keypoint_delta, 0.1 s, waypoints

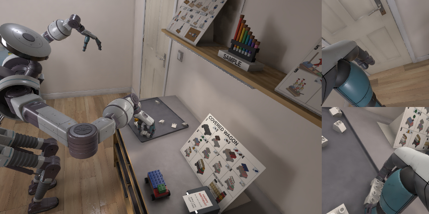R -4 838 995, 0 100 0, 94 0 -35, 36, tips 21 19 153, 21 96 155, 9 54 84. L -548 537 1705, 0 100 0, -78 0 -62, 119, tips 21 14 152, 30 -130 154, 6 -130 154. Camera 866, 6 53 84, 99 -11 0

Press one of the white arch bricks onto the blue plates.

R501499500512500495484500505t502529494i504471494m500500496 L500500500500501500501501499
